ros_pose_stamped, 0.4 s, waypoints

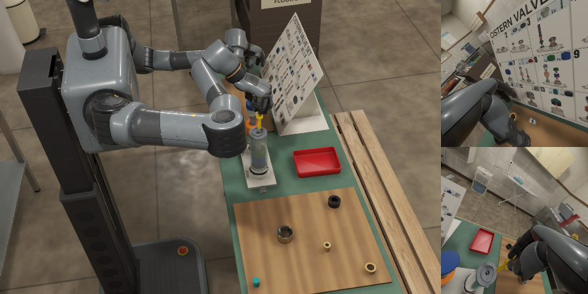R 484 -25 314, 1 0 -100, 92 -39 1, 0, tips 17 37 123, 24 54 124, 6 53 124, -14 43 56. L 550 427 123, 0 0 -100, -63 -78 0, 78, tips 17 1 124, 28 -94 125, 6 -94 125, -13 -41 66. Base. Camera 282 -1166 1310, 4 71 -70, 99 -14 -8
right_pose: {position: {x: 0.4843, y: -0.0255, z: 0.3143}, orientation: {x: 0.834, y: 0.552, z: 0.002, w: 0.004}}
right_gripper: {position: 0.0000}
right_thumb: {thumb_x: 0.0172, thumb_y: 0.0375, thumb_z: 0.1229}
right_index: {index_x: 0.0241, index_y: 0.0542, index_z: 0.1245}
right_middle: {middle_x: 0.0056, middle_y: 0.0531, middle_z: 0.1243}
right_ring: {ring_x: -0.0136, ring_y: 0.0430, ring_z: 0.0564}
left_pose: {position: {x: 0.5498, y: 0.4266, z: 0.1228}, orientation: {x: 0.944, y: -0.331, z: -0.001, w: 0.001}}
left_gripper: {position: 0.0782}
left_thumb: {thumb_x: 0.0169, thumb_y: 0.0007, thumb_z: 0.1236}
left_index: {index_x: 0.0279, index_y: -0.0940, index_z: 0.1248}
left_middle: {middle_x: 0.0056, middle_y: -0.0939, middle_z: 0.1246}
left_ring: {ring_x: -0.0132, ring_y: -0.0407, ring_z: 0.0662}
base: {forward: 0.0000, left: 0.0000, turn_left: 0.000}

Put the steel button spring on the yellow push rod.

right_pose: {position: {x: 0.4773, y: -0.0088, z: 0.3096}, orientation: {x: 0.826, y: 0.564, z: 0.000, w: 0.001}}
right_thumb: {thumb_x: 0.0180, thumb_y: 0.0460, thumb_z: 0.1201}
right_index: {index_x: 0.0241, index_y: 0.0500, index_z: 0.1230}
right_middle: {middle_x: 0.0056, middle_y: 0.0483, middle_z: 0.1220}
right_ring: {ring_x: -0.0135, ring_y: 0.0430, ring_z: 0.0565}
left_pose: {position: {x: 0.5514, y: 0.4364, z: 0.0581}, orientation: {x: 0.963, y: -0.270, z: -0.002, w: 0.001}}
left_gripper: {position: 0.0783}
left_thumb: {thumb_x: 0.0170, thumb_y: 0.0014, thumb_z: 0.1234}
left_index: {index_x: 0.0278, index_y: -0.0942, index_z: 0.1247}
left_middle: {middle_x: 0.0056, middle_y: -0.0938, middle_z: 0.1245}
left_ring: {ring_x: -0.0134, ring_y: -0.0408, ring_z: 0.0657}
